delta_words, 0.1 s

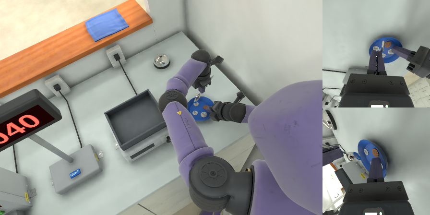R 76 802 464, -48 70 53, 56 71 -43, 0. L 50 746 528, 1 100 1, 54 0 -84, 2. Camera 827, -13 85 52, 99 15 0

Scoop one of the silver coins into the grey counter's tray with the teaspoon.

R right 0 L right 9 down 10 near 3 ccw 3 close 2
